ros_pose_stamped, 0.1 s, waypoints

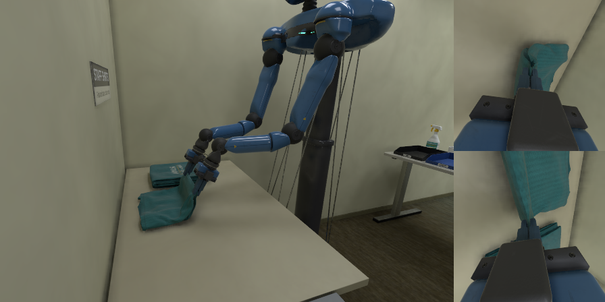R 599 -118 123, 47 0 -88, 88 0 47, 6. L 600 113 125, 47 0 -88, 88 0 47, 6. Base. Camera 806 1026 571, -34 -90 -27, -94 34 3
right_pose: {position: {x: 0.5993, y: -0.1175, z: 0.1233}, orientation: {x: 0.687, y: 0.685, z: 0.170, w: 0.172}}
right_gripper: {position: 0.0057}
left_pose: {position: {x: 0.6003, y: 0.1129, z: 0.1246}, orientation: {x: 0.688, y: 0.684, z: 0.169, w: 0.171}}
left_gripper: {position: 0.0064}
base: {forward: 0.0000, left: 0.0000, turn_left: 0.000}

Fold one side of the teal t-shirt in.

right_pose: {position: {x: 0.5674, y: -0.1175, z: 0.0909}, orientation: {x: 0.692, y: 0.690, z: 0.148, w: 0.149}}
right_gripper: {position: 0.0032}
left_pose: {position: {x: 0.5691, y: 0.1118, z: 0.0913}, orientation: {x: 0.691, y: 0.687, z: 0.156, w: 0.160}}
left_gripper: {position: 0.0043}
base: {forward: 0.0003, left: 0.0003, turn_left: 0.000}
